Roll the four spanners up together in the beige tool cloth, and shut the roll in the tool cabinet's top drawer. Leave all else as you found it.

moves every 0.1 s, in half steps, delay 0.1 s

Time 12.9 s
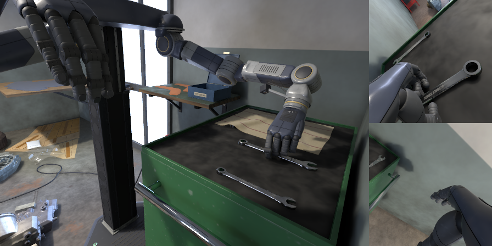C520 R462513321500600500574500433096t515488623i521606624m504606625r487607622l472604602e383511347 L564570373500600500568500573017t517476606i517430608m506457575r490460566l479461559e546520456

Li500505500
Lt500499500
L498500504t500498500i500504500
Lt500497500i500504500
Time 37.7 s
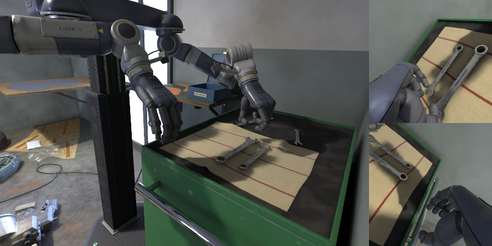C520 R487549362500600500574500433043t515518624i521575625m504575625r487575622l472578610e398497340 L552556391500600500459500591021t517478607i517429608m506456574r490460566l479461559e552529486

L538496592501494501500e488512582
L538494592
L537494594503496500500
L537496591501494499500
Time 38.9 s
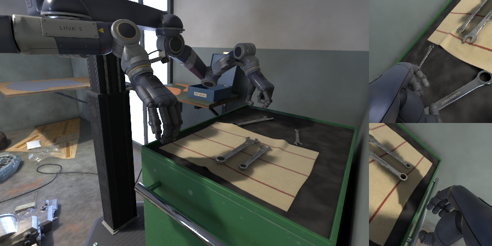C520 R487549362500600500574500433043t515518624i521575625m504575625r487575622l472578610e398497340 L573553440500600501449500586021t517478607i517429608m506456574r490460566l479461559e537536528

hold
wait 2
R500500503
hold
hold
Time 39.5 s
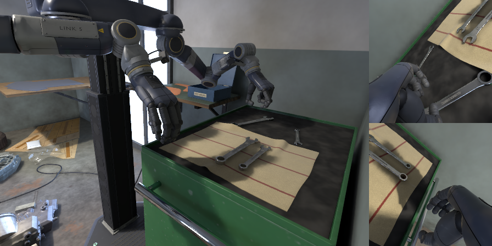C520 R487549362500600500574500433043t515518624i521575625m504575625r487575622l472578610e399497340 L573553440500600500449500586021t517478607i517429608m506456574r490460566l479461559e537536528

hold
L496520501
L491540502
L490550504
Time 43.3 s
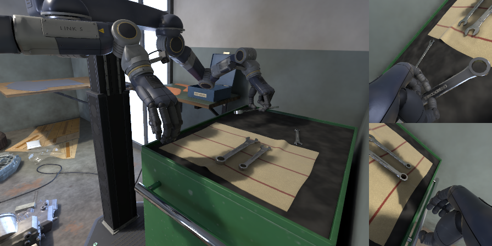C520 R487549362500600500574500433043t515518624i521575625m504575625r487575622l472578610e399497340 L575557442500600500448500586005t517467607i518439607m506456563r490459557l479459552e534538530

L483498475500496500500e513494488
L471498451500492500500r500498499e525494471
L461496427500490497500e535496452
L452496414499488499500e540496434
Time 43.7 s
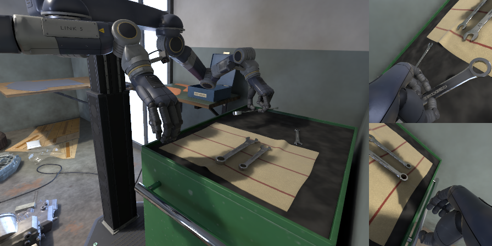C520 R487549362500600500574500433043t515518624i521575625m504575625r487575622l472578610e399497340 L572557437499600500446500584005t517467607i518439607m506455563r490458556l478458551e537538527

L448496410500486500500e540494423
L448496410500486500500e539492413
L448496410499488499500e534490407
L448496410499488499500e527488402
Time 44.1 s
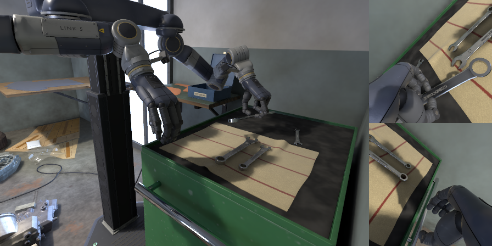C520 R487549362500600500574500433043t515518624i521575625m504575625r487575622l472578610e399497340 L562557417500600500438500578005t517467607i518439607m506455563r490457556l478458551e545536510

L448496410500486500500e519486396
L449496411500486500500e511484393
L449496411499486499500e502482393
L450500413499486499500e495482396
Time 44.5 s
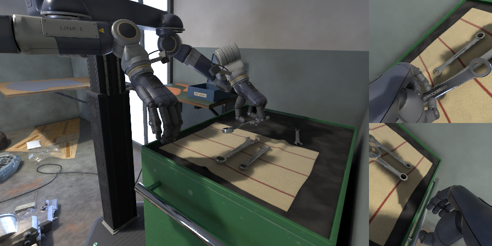C520 R487549362500600500574500433043t515518624i521575625m504575625r487575622l472578610e399497340 L551557397500600500430500572005t517467607i518439607m506455563r490457556l478458551e550533487

L458510427500490500500
L470520449500492500500
R500498503 L484528477t502490494i501505498
L496534496
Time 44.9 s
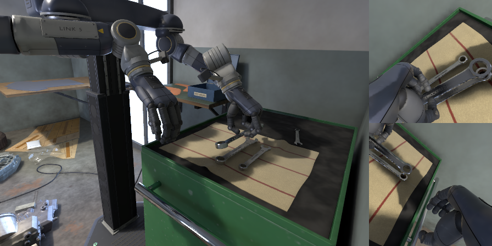C520 R487549362500600500574500433043t515518624i521575625m504575625r487575622l472578610e399497340 L542559380500600501424499565005t517467607i518439607m506455563r490457556l478458551e547531469

L500530503
L501522504t501493496i501504499
L500512503t500498499i500502500
Lt500501500i500500499
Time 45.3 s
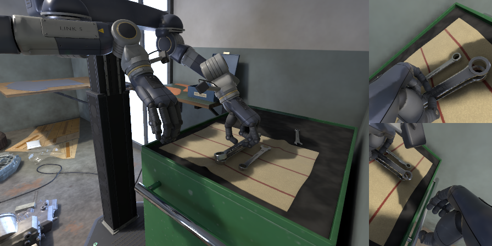C520 R487549362500600500574500433043t515518624i521575625m504575625r487575622l472578610e399497340 L541566379500600500424500565005t518467607i518439607m506455563r490457556l478458551e545534469

Lt500503501i500499499
L498500504t500504501i500498499
Lt500505500i500497499
Lt499504500i499496500m500501505r500502504l500501504
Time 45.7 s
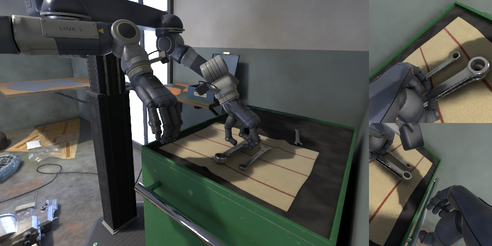C520 R487549362500600500574500433043t515518624i521575625m504575625r487575622l472578610e399497340 L541567379500600500424500565009t518470607i518437607m506455563r490457556l478458551e545535469

Lm500501506l500501503
L499496501t500501500m500500506r500502507l501502506
L499478501t500501499m500500506r500501504l500500503e507486496
L503458503t500500499m500500505r500500504l500500503e510476493
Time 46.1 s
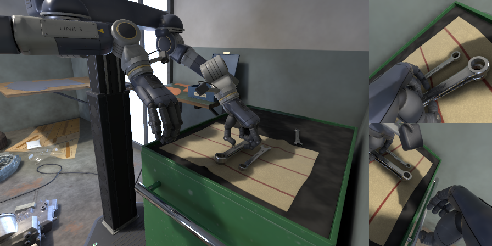C520 R487549362500600500574500433043t515518624i521575625m504575625r487575622l472578610e399497340 L541567379500600500424500565014t517473607i517433607m506456568r490459560l478460555e545535469

L510450508r500500502l500500502e512476495
L519452512500498500500m500500502r500500502e513478502
L546470523500494500500r500500502e515488522
L572486534499492501500l501500501e514496539
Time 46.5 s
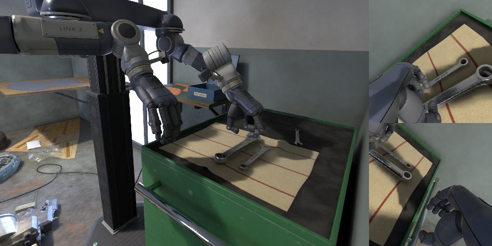C520 R487549362500600500574500433043t515518624i521575625m504575625r487575622l472578610e399497340 L543557380500600500424500565014t517473606i517433607m506456573r490459564l478460558e548530469

L583496541500490500500r500501501e513500547
L587498542500490500500e512498546
L587498542500490500500l500501501
L584496542500490500500
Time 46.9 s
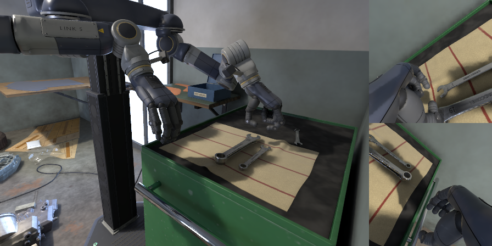C520 R487549362500600500574500433043t515518624i521575625m504575625r487575622l472578610e399497340 L561555388500600500419500559014t517473606i517432607m506456574r490460566l479460559e551529478

L584496542499490499500
L586498541499490499500e507492531
L586498541500490500500e507488526
L582498539500490500500e506488522
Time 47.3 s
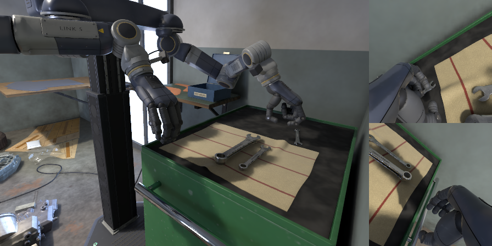C520 R487549362500600500574500433043t515518624i521575625m504575625r487575622l472578610e399497340 L580555397500600500415500553014t517473606i517432607m506456574r490460566l479461560e552528486

L568498533499492499500
L551498526499494499500
L526498514
L505498506501498499500
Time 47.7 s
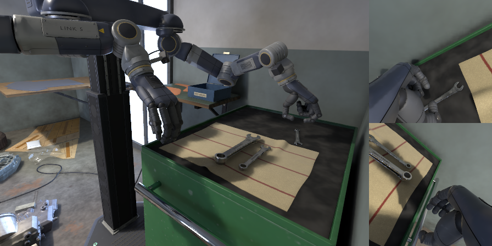C520 R488549362500600500574500433043t515518624i521575625m504575625r487575622l472578610e399497340 L596555404500600499412500548014t517473606i517432607m506456574r490460566l479461560e553527490

hold
hold
L499518501
L499536501
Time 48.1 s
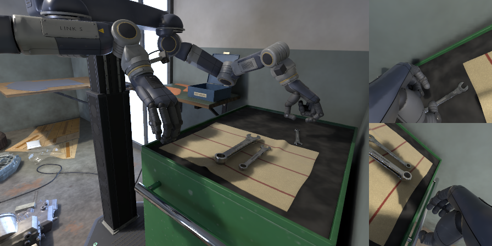C520 R487549362500600500574500433043t515518624i521575625m504575625r487575622l472578610e399497340 L597555404500600500412500547014t517473606i517432607m506456574r490460566l479461560e553526490

L500546503
L500546503
L499538501
L499526501
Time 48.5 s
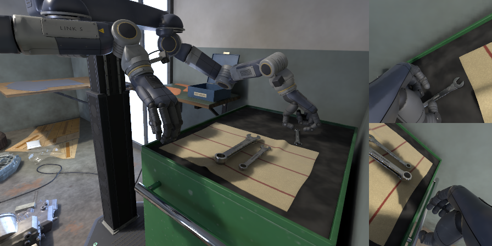C520 R487549362500600500574500433043t515518624i521575625m504575625r487575622l472578610e399497340 L597564405500600500412500547014t517473606i517432607m506456574r490460566l479461560e551531491

L499522501e499504501
L499518501
L499508501
hold
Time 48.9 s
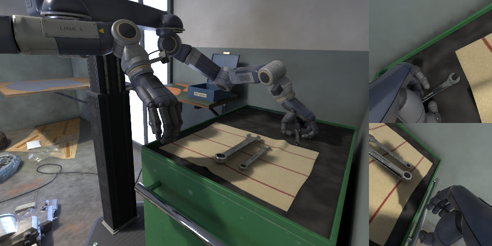C520 R487549362500600500574500433043t515518624i521575625m504575625r487575622l472578610e399497340 L597570405500600500412500547014t517473606i517432607m506456574r490460566l479461560e550533491

hold
Lt500496500i500504500
Lt500495500
Li501505500
Li501505500
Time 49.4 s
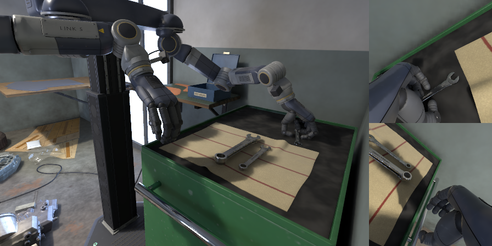C520 R487549362500600500574500433043t515518624i521575625m504575625r487575622l472578610e399497340 L597570404500600500412500547010t517471606i518435607m506456574r490460566l479461560e550533491

hold
Lt500499500i500505500
Lt500498500i500505500
Lt500497500i500505500
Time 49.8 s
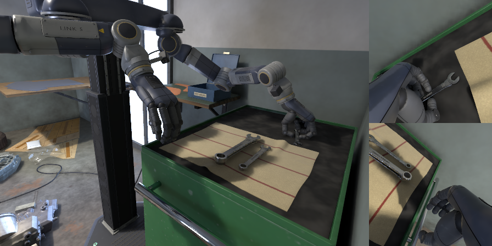C520 R487549362500600500574500433043t515518624i521575625m504575625r487575622l472578610e399497340 L597570404500600500412500547005t517468606i518440608m506456574r490460566l479461560e550533491

Lt501496500i501505500
Li501505500
Lt500500499i500501499
Lt500497498i500503497m500500498r500499498l500499498
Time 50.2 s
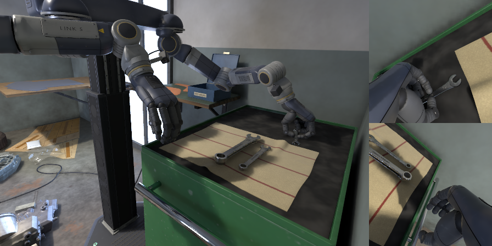C520 R487549362500600500574500433043t515518624i521575625m504575625r487575622l472578610e399497340 L597570404500600500412500547000t517466607i519445609m506456574r490460566l479461560e550533491

Lm500500497r500500497l501500497
L499490501t501496498i501505498m500500497r500500497l501500497
L499478501m500500497r500500497l500500498
L499464501t501496498m500500497l500499498
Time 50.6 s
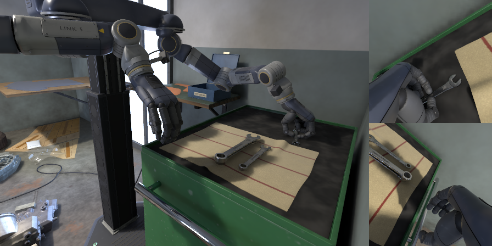C520 R487549362500600500574500433043t515518624i521575625m504575625r487575622l472578610e399497340 L597569405500600500412500547000t517466606i519445608m506456571r490460563l479461557e550533491

L499456501t500495498m500500497r500499498
L499452501
L499454501m500500498r500499498l500499498
L499472501
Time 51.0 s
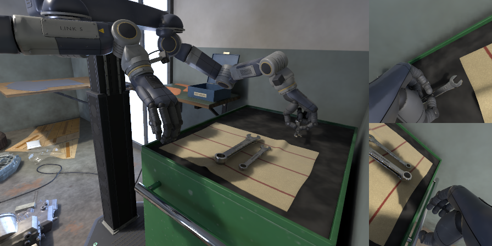C520 R487549362500600500574500433043t515518624i521575625m504575625r487575622l472578610e399497340 L597561404500600500412500547000t517466606i519445608m506456568r490459561l479460555e552530491

L497490503t501493497i501506497r500499498
hold
Lt501491496i501507496m500499498r500499498l500500499
hold
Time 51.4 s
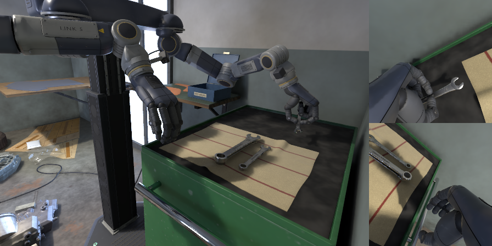C520 R487549362500600500574500433043t515518624i521575625m504575625r487575622l472578610e399497340 L597557404500600500412500547000t517466607i519446608m506456567r490458559l478459553e553528490

Lt501490495i501507497m500499498r499499498l500499498
L488498492500502500500
L466498474500504500500e502494485
L443498458500508500500e501496475
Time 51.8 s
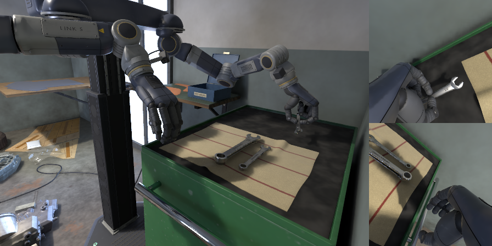C520 R487549362500600500574500433043t515518624i521575625m504575625r487575622l472578610e399497340 L596557404500600500412500547000t517466608i519447607m507455564r490457557l478458552e552528490

L426498446500510500500t501490494m500500499r500500499e498500462
L416498441500510500500e495500453
L414498438500510500500e494498449
L414498438500508500500e490498444
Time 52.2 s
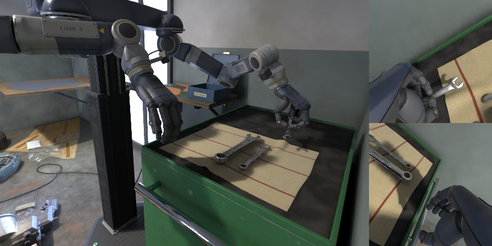C520 R487549362500600500574500433043t515518624i521575625m504575625r487575622l472578610e399497340 L581557392500600500415500553000t517466608i519447607m507455563r490457556l478458551e552528483

L417498438500508500500e488496443
L417498438499510501500e487492441
L417498438499510501500
L425504447500510500500
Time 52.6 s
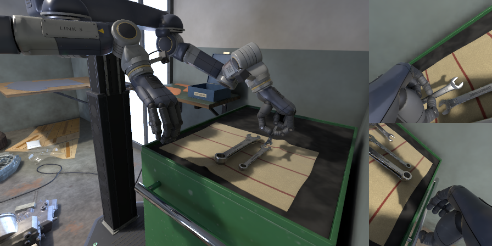C520 R487549362500600500574500433043t515518624i521575625m504575625r487575622l472578610e399497340 L562557378500600500419500559000t517466608i519447607m507455563r490457556l478458551e550527470

L441516459500508500500
L461528476
L483534491t501489493i501505498m500500499
L497534500
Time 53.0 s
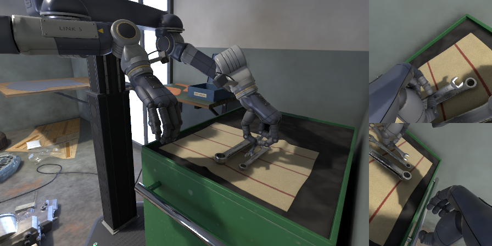C520 R487549362500600500574500433043t515518624i521575625m504575625r487575622l472578610e399497340 L549561368500600500422500563000t517466608i519447607m507455563r490457556l478458551e545528461

L500526503e500506506
L501516504t501494497i501503499e501502504
L500506503t501500500i500501500m500500501
Lt500502500i499499500
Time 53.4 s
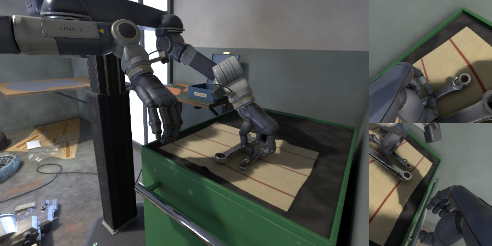C520 R487549362500600500574500433043t515518624i521575625m504575625r487575622l472578610e399497340 L549567368500600500422500563000t517466608i519447608m507455562r490457556l478458551e545530461

Lt500503500i499497500
Lt500504500i499496499
Lt500507499i499490499m500500502r500501502l500501501
Lt500503499i499491500m500502504r501503503l501502505
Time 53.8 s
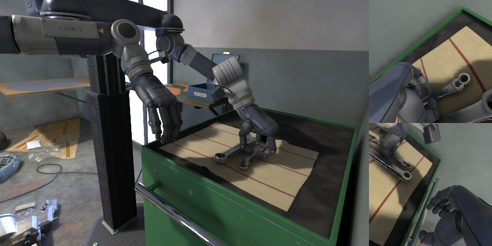C520 R487549362500600500574500433043t515518624i521575625m504575625r487575622l472578610e399497340 L549567368500600500422500563004t517469608i519445607m507455563r490457556l478458551e544530461

Lm500500506r500502506l500501503
Lt501498500m500500506r500501504l501502503
Lt501499499m500500506r500500503l501502503
L500488503r500500502
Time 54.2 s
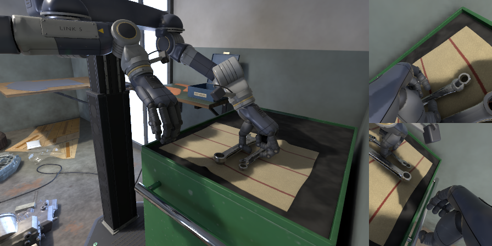C520 R487549362500600500574500433043t515518624i521575625m504575625r487575622l472578610e399497340 L549567368500600500422500563011t517471607i518436607m507456569r490460561l478460555e545530461

L500470503m500501503r500500502l500500502
L503456503t499508500i499491500r500500502
L510450505t498511502i498489500r500500502l500500501
L529458508499502501500i499491500r500500502l501500502
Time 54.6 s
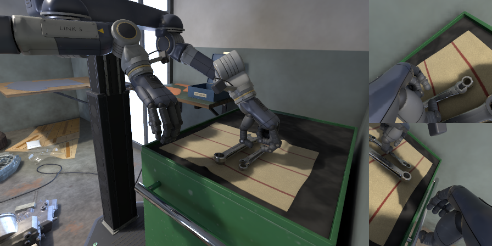C520 R487549362500600500574500433043t515518624i521575625m504575625r487575622l472578610e399497340 L549562368500600500422500563012t518473606i517434607m507457574r490460564l478461558e545528461

L555472515497504503500t499504500
L577484519494504503500e520490533
L587492521494504503500
L588492522494504503500
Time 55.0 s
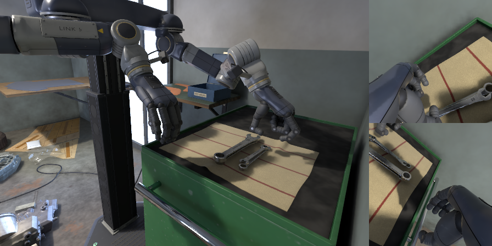C520 R487549362500600500574500433043t515518624i521575625m504575625r487575622l472578610e399497340 L560555370498600498424500565026t516481607i516425608m507457574r490460566l479461560e549525465

L584492521493504504500
L574494519494504503500
L560494516497502503500
L539496510499502501500
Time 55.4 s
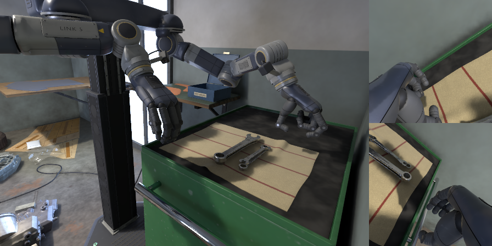C520 R487549362500600500574500433043t515518624i521575625m504575625r487575622l472578610e399497340 L579554374495600494426501567026t516481607i516425608m507457574r490460566l479461560e551524471

L515498505
hold
hold
hold
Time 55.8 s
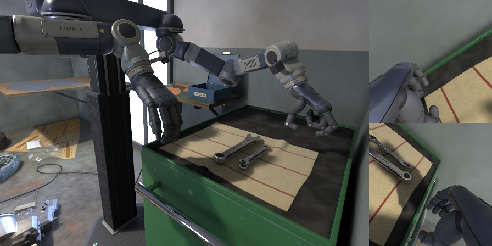C520 R487549362500600500574500433043t515518624i521575625m504575625r487575622l472578610e399497340 L584554375494600493427500568026t516481607i516425608m507457574r490460566l479461560e552524471

Lt500501501i500499502m500500501
Lt501505508i500493510m499499511r500501505l500500501
Lt502515516i501482517m498489532r499498527l501502514
Lt501524515i502476513m498460546r496472551l499490537
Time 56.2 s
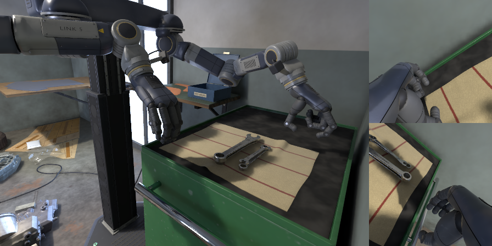C520 R487549362500600500574500433043t515518624i521575625m504575625r487575622l472578610e399497340 L584554375495600493427501568032t517485612i516419615m506457582r490461569l479462561e552524471

Lt498524508i504482506m498441537r497440548l493459546
Lt498516501i504492501m499450517r499442526l491438528
Lt498507499i503496499m500477501r501461504l494447504
Lm500491499r501483498l499472493
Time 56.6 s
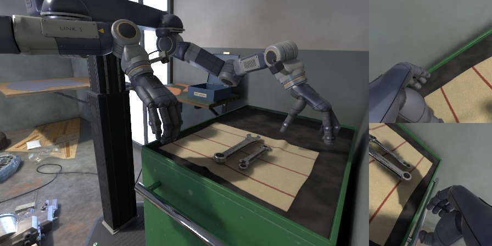C520 R487549362500600500574500433043t515518624i521575625m504575625r487575622l472578610e399497340 L584554375495600493427500568096t516511623i520397625m504399626r487404623l472413609e551524471

Ll501490495
R509500498 L500502503t500491501i500506500m500509500r500509499l501510504
R526502490 L500506503t500489501i500509500m500513500l500507504
R540506485501500499500 L500510503t500487501i500510500m500512500r500511500l500507504
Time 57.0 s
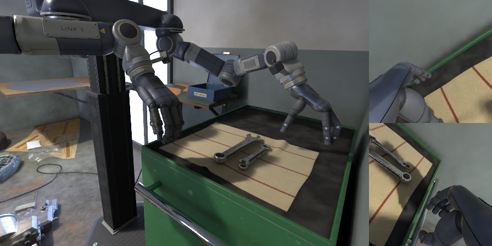C520 R489549361500600500574500433043t515518624i521575625m504575625r487575622l472578610e399497340 L584554375495600493427501568091t515507624i521402626m504401625r488400622l472403606e551524471

R549506480 L499512501t500488500i500509499m500512500r500512500l500509502e499502501
R553506478501500499500 L499514501t500488500i500510500m500512500r500512500l500510502e499502501
R558508477 L498512504t500488500i500511500m500512500r500512500l500513501e498504504
R561510474500500497500 L498510504497498500500t500489500i500511500m500510500r500511500
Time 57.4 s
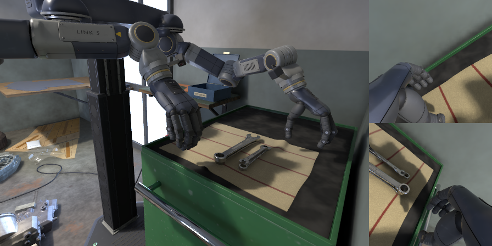C520 R501550356501600502574500433043t515518624i521575625m504575625r487575622l472578610e407499339 L584557375495600494427500568061t515491624i521415626m504416625r488415622l473416611e551525472

R562508473502500496500 L499510501t500497500i500502500m500501500r500505500l500503498
R562506473e544506501 L499510501500500500500i500502500m500502500l500496499
R562508473500500497500e552502504 L499510501t500501500m501500500r499502500l500501500
R562508473500500497500e551506505 L499508501t500493499i500506499m500503499l500502500
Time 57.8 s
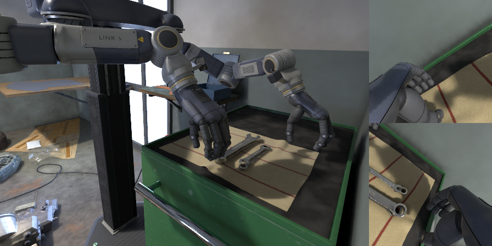C520 R515553350502600503574500433043t515518624i521575625m504575625r487575622l472578610e417501339 L584559375495600493426501567050t515486625i521421626m504422625r488422622l473419609e551526472

R563508475502500496500e553510508 L497508503t500497500i500503500m500502500r500502500l500502500
R563506475e552508509 L497506503t500495500i500503500
R562508473500500497500e552512512 L499508501t500490499i500505500m500504500
R561508472502500496500e550512514 L500508503t499500500i500499500m500501500
